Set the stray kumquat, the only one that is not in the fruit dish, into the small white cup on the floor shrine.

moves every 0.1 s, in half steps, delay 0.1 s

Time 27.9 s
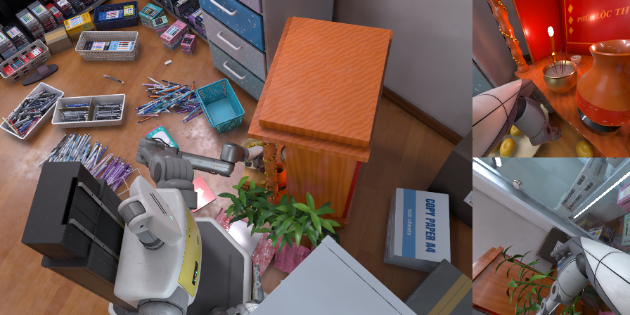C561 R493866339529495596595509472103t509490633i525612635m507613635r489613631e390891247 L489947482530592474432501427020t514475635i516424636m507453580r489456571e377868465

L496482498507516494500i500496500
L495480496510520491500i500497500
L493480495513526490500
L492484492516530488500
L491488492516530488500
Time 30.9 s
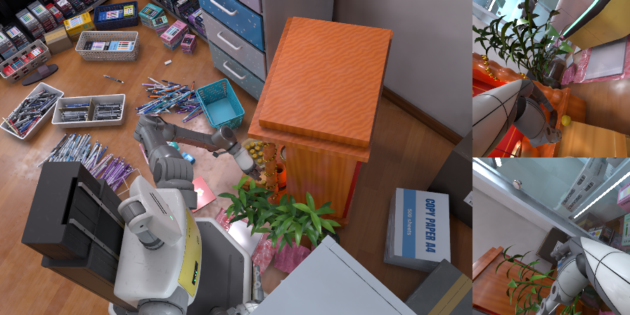C561 R493866339529495596595509472103t509490633i525612635m507613635r489613631e390891247 L477939469547588497465521591024t514478634i516420636m507453580r489456571e381851481

L500502496517534496500
L501504498517534496500
L502504496516534498500
L503504497516532498500
L501504498519532497500
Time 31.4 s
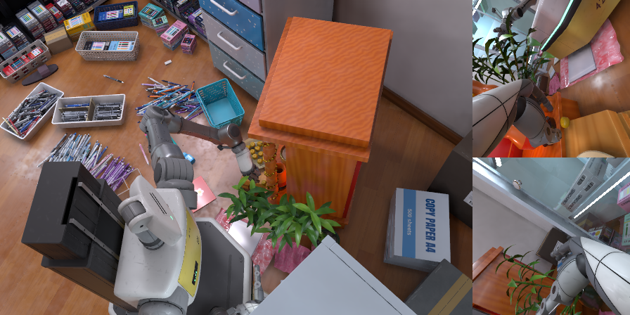C561 R493866339529495596595509472103t509490633i525612635m507613635r489613631e390891247 L478939468549587497496506600024t514478634i516420636m507453580r489456571e389846487

L501504498519534497500
L503504499517534496500
L501506498516530498500
L501506498514524498500
L500506500510518498500
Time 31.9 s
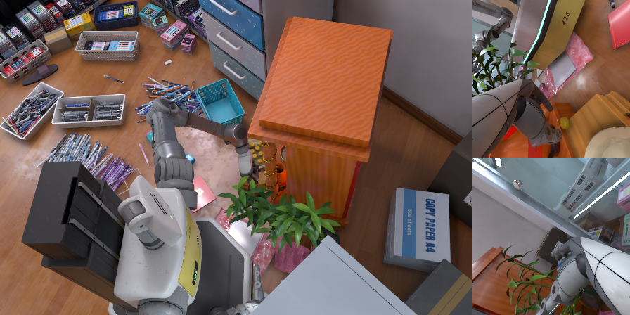C561 R493866339529495596595509472103t509490633i525612635m507613635r489613631e390891247 L478940467551586496525489596024t514478634i516420636m507453580r489456571e396842491

hold
hold
hold
hold
hold
